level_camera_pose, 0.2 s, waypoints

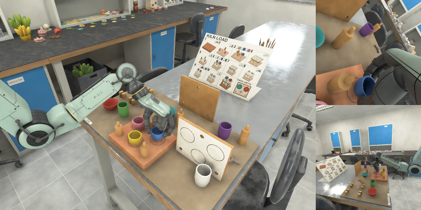R 0 556 570, -5 97 -25, 98 0 -18, 45, tips 20 23 148, 31 87 150, 8 87 150, -13 52 67. Base. Camera 645, 0 60 80, 100 0 0
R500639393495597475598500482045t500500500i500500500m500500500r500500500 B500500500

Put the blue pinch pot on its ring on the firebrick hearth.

R500640393496597475598499482030t501511498i499494499m500495499
